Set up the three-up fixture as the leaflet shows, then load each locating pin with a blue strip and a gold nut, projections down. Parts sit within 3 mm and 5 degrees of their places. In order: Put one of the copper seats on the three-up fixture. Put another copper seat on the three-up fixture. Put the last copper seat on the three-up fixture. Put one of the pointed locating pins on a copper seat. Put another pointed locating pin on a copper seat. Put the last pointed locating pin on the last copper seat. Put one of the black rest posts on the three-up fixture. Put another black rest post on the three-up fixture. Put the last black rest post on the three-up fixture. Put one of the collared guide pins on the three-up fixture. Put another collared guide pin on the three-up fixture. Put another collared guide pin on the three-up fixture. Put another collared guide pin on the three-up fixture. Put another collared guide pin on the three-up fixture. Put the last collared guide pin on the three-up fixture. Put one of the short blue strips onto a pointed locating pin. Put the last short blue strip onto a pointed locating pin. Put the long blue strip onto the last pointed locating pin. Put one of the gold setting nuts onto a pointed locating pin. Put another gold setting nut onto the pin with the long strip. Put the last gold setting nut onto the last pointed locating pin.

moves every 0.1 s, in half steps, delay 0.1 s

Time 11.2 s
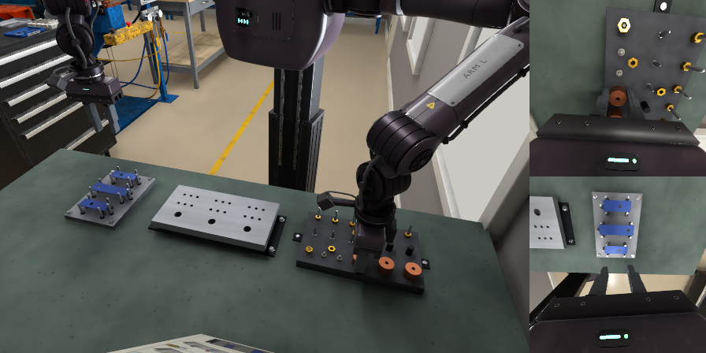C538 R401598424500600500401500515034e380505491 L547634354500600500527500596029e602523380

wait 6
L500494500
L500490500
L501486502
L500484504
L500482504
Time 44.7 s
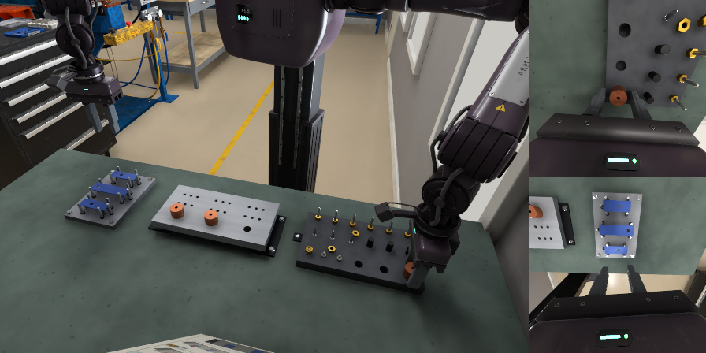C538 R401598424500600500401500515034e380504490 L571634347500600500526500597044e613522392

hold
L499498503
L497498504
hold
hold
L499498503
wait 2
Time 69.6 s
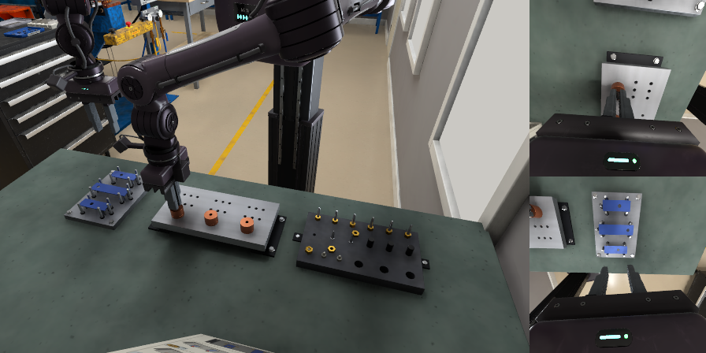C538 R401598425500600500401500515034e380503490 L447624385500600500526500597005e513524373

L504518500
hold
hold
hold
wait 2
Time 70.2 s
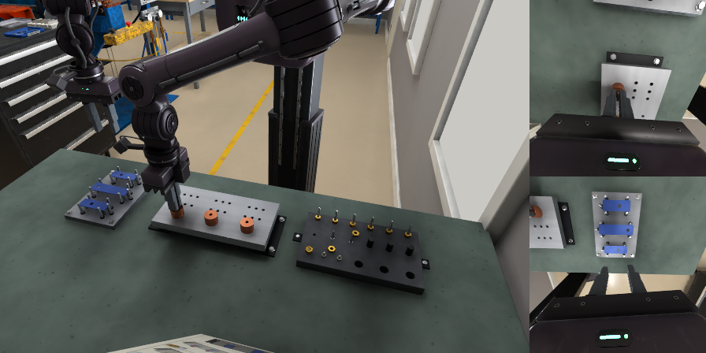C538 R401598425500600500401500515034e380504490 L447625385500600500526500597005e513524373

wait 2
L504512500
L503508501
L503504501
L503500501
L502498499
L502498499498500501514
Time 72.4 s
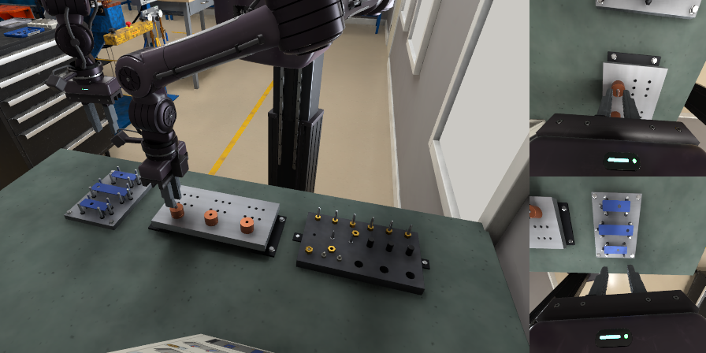C538 R401598424500600500401500515034e380504491 L447621385500600500526500596018e513521372

L511474499
L517478498
L525484496
L536490495
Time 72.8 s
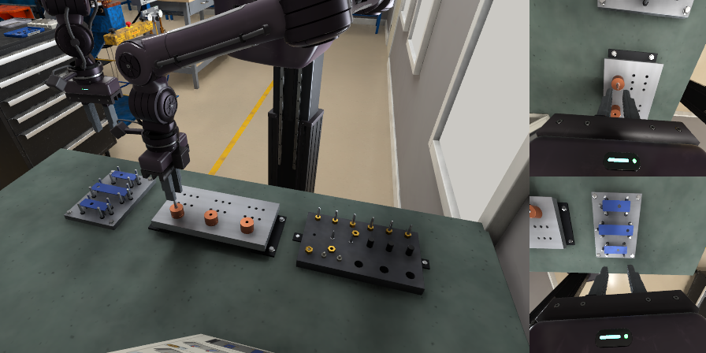C538 R401598424500600500401500515034e380504491 L449616385500600500526500596018e516518371

L543496496
L551498495
L559500493
L565500492e552492483
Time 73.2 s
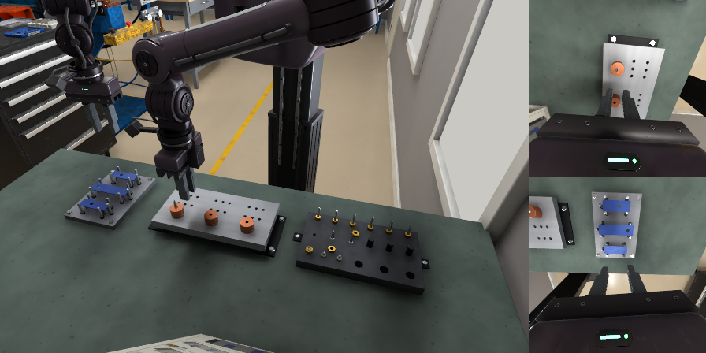C538 R401598424500600500401500515034e380504491 L458614384500600500526500596018e524517367

L572500491
L580498489
L585496486
L589498486e579492492
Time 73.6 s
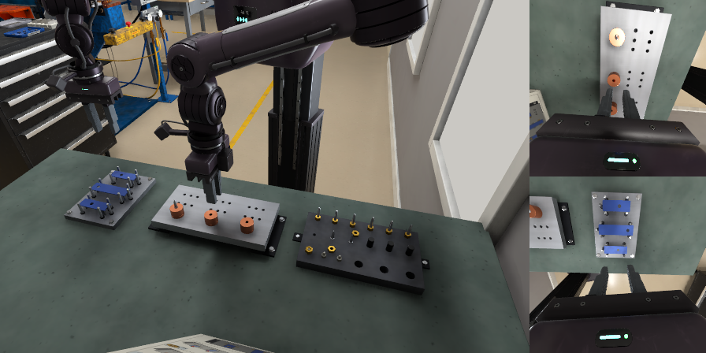C538 R401598424500600500401500515034e380504491 L473614381500600499526501596018e539516363

L590502488
L592500487
L595498488
L593498489e593494516
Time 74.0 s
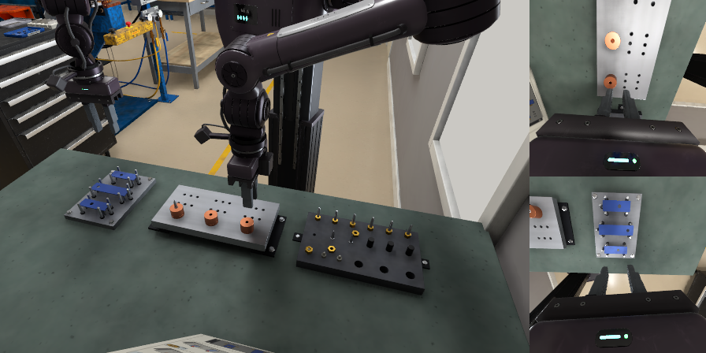C538 R401598424500600500401500515034e380504491 L493614378500600500526500596018e558515362

L591498490
L587498490
L581498488
L572500488e573500533
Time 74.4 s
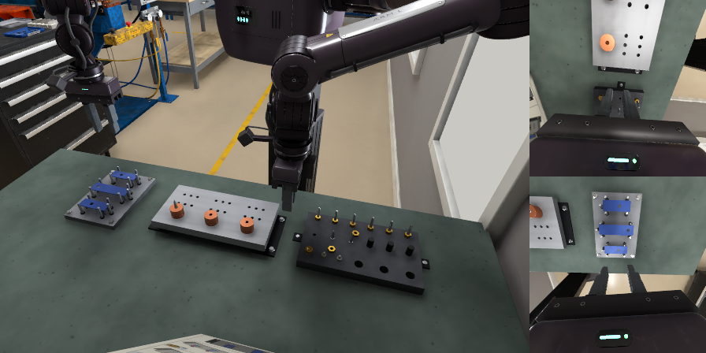C538 R401598424500600500401500515034e380504491 L513614375500600500526500596018e580514367

L564500490
L557506494
L549512495
L538518496
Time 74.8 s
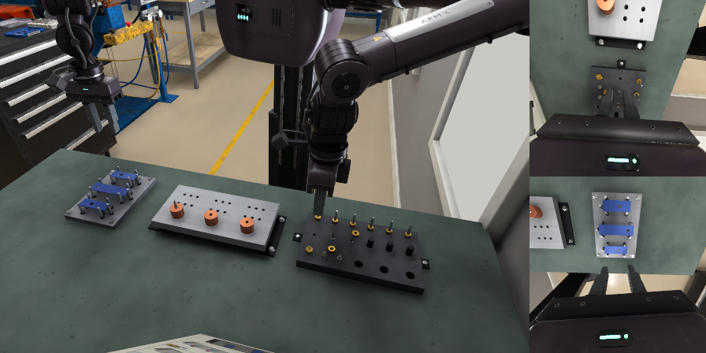C538 R401598424500600500401500515034e380503490 L528615372500600500526500596018e595515375

L530524498
L521532498
L513540500
L508540503e496518496
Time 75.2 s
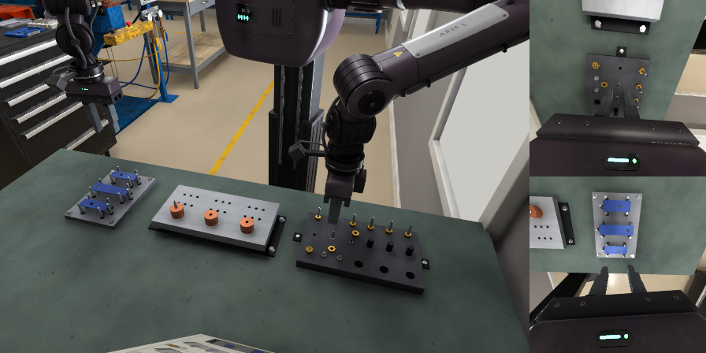C538 R401598424500600500401500515034e380503490 L535620371500600500526500596018e600518378

L504534503
L501530502
L499526503
L501522502
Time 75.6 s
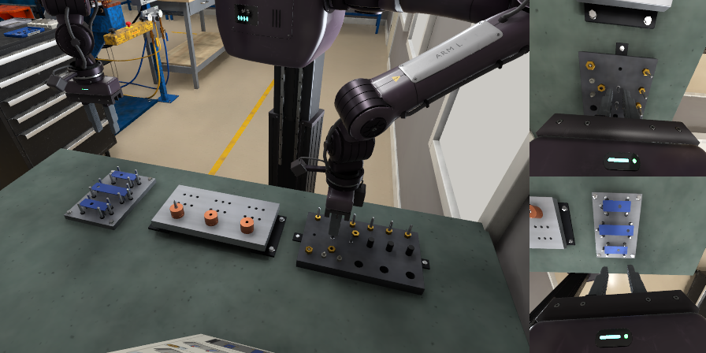C538 R401598424500600500401500515034e380504490 L536629371500600500526500596018e599521377

L501518502
L501514502e497514499
L501510502
hold
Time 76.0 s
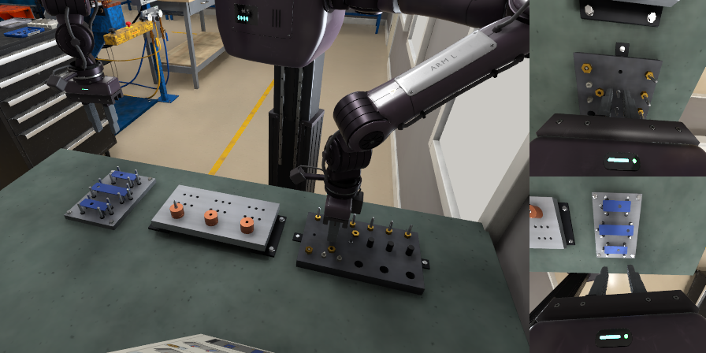C538 R401598424500600500401500515034e380503490 L536633371500600500526500596018e598524377

hold
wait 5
L499500503
L500500504
hold
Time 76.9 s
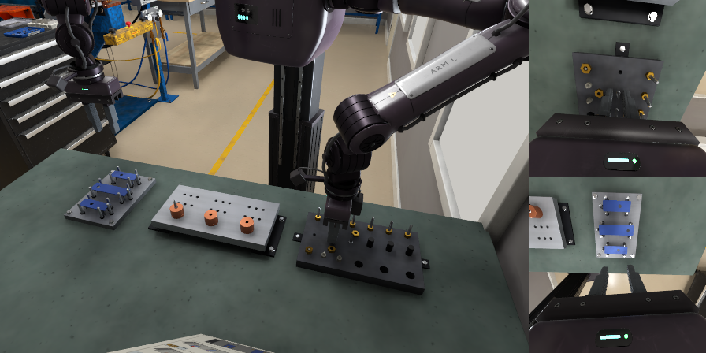C538 R401598424500600500401500515034e380503490 L536634371500600500526500596018e598524377

L502500504
L502500504500500500482
hold
L501500502
hold
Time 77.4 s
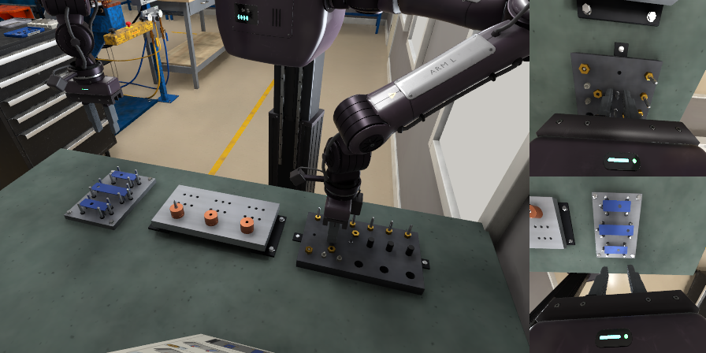C538 R401598424500600500401500515034e380503490 L536634372500600500526500596018e598524377

hold
hold
hold
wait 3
L501494502
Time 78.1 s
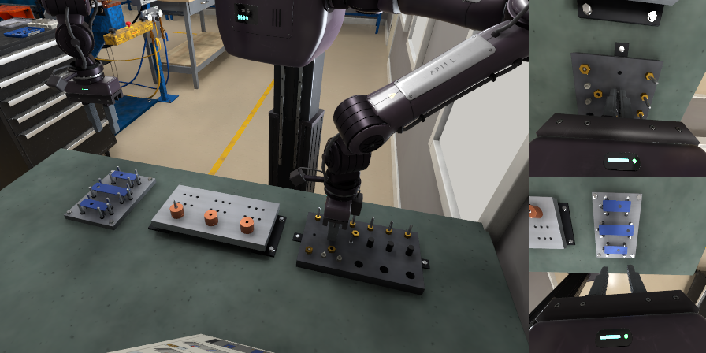C538 R401598424500600500401500515034e380503490 L536634371500600500526500596005e598524377

L501488502
L501484502
L501482502
L501480502
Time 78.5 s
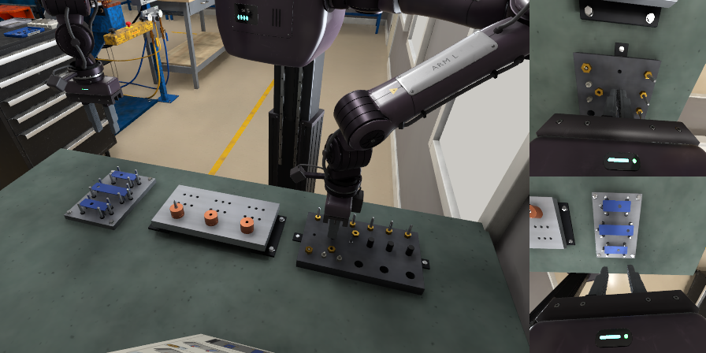C538 R401598424500600500401500515034e380503490 L536632371500600500526500596005e599524377

L501480502
L499474503
L499468503
L495460503
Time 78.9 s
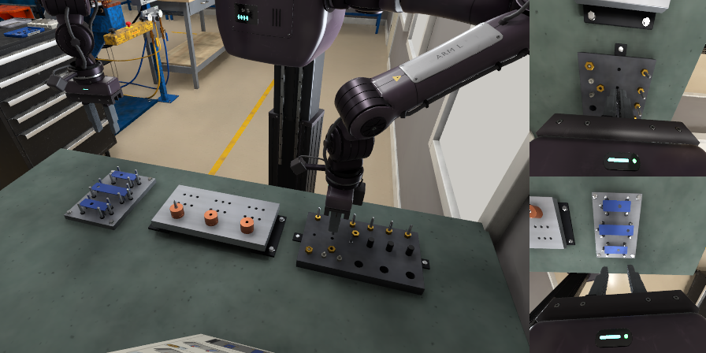C538 R401598424500600500401500515034e380503490 L535627372500600500526500596005e600522378

L489458505
L481462507
L470470504
L460478505
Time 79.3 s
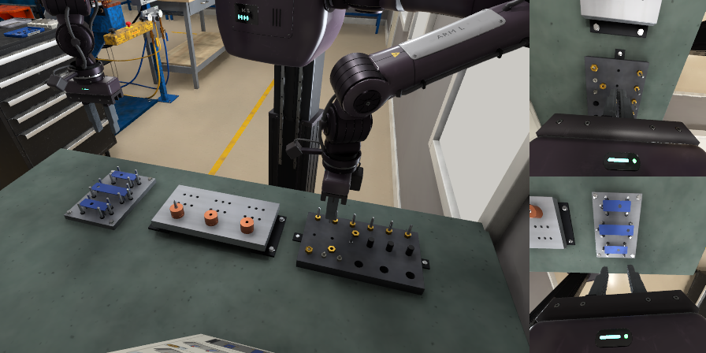C538 R401598424500600500401500515034e380503490 L532618372500600500526500596005e600520378

L449486505
L441492507
L435496508e428496460
L427500510
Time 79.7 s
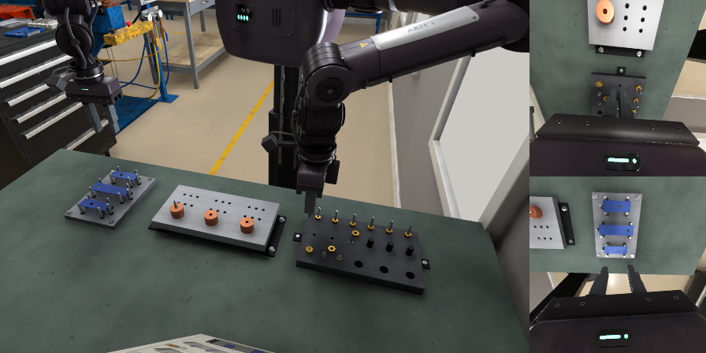C538 R401598424500600500401500515034e380503490 L520616373501600500526500596005e590520371

L420500511
L416498511
L412498513e404500474
L412498513
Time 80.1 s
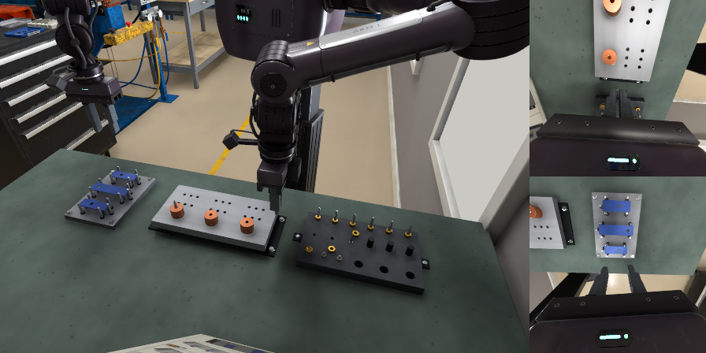C538 R401598424500600500401500515034e380504490 L502616376501600500526500596005e571520364

L416498511
L423500512
L431500510
L442500509e439498504
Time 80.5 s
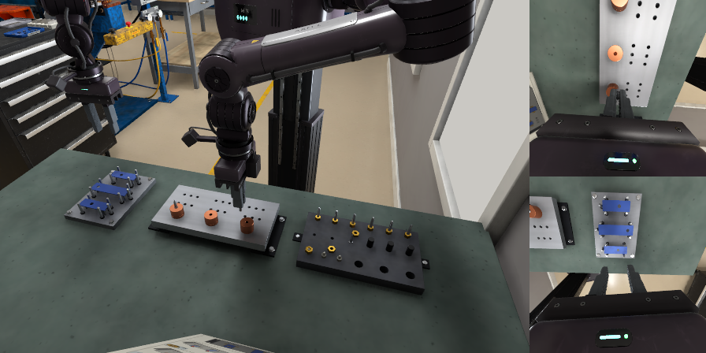C538 R401598424500600500401500515034e380503490 L483616378501600500526500596005e551521361

Re500498496 L450498507e445486505
L457500504e448482508
L464506505
L473510505
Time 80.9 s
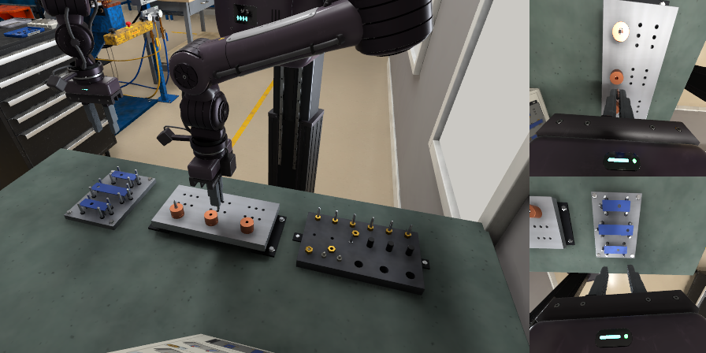C538 R401598425500600500401500515034e380504491 L471616379500600500526500596005e538519363

L486516503
L494516501
L500510500
L503504501
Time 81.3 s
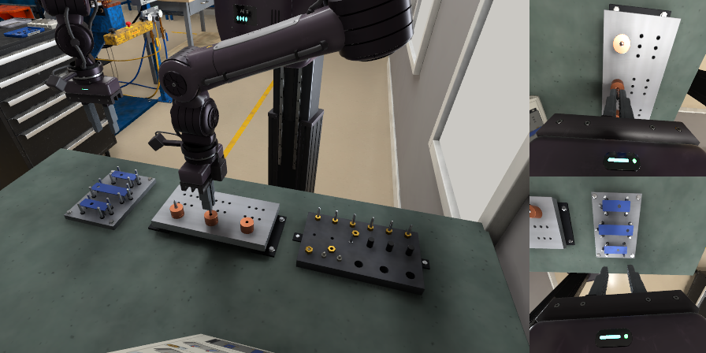C538 R401598424500600500401500515034e380504491 L468620380501600500526500596005e533521364

hold
hold
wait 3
L504500500
hold
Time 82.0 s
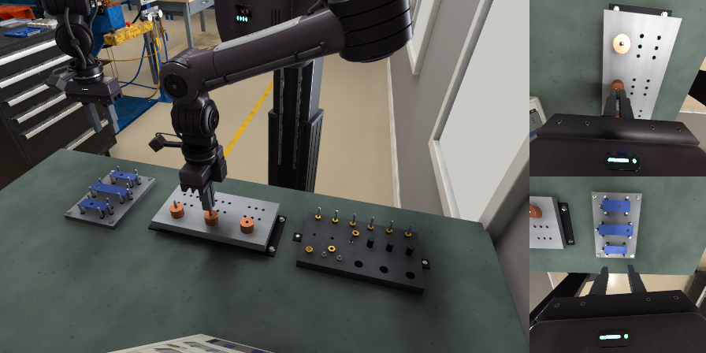C538 R401598424500600500401500515034e380504491 L468620380500600500526500596005e533521364

hold
L504498503
hold
L503498501
hold
